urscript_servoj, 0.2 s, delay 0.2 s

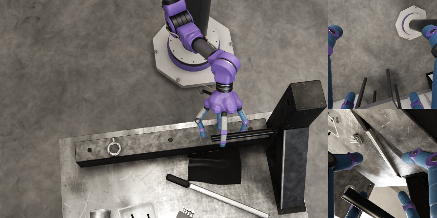R joints 39 2 88 15 -105 -34, 800 -365 206, 61 -35 -71, 49 87 0, 110, tips 0 -65 179, 65 0 179, 0 65 179, -64 1 178. L joints 24 142 125 -66 103 -102, 329 364 459, 0 0 -100, 0 -100 0, 195, tips 0 110 179, 110 0 179, 0 -110 179, -110 0 179. Camera 1147 -743 1872, -30 13 -94, 46 89 -2
servoj([0.6834, 0.0345, 1.5442, 0.2606, -1.8390, -0.5925]) # right
rq_move(112) # right
set_thumb([0.000, -0.065, 0.179]) # right
set_index([0.065, 0.000, 0.179]) # right
set_middle([0.000, 0.065, 0.179]) # right
set_ring([-0.064, 0.001, 0.178]) # right
servoj([0.4228, 2.4829, 2.1805, -1.1587, 1.8044, -1.7759]) # left
rq_move(0) # left
set_thumb([0.000, 0.110, 0.179]) # left
set_index([0.110, 0.000, 0.179]) # left
set_middle([0.000, -0.110, 0.179]) # left
set_ring([-0.110, 0.000, 0.179]) # left

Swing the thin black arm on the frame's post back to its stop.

servoj([0.6345, 0.2176, 1.6139, 0.4490, -1.8807, -0.5542]) # right
set_ring([-0.062, -0.001, 0.179]) # right
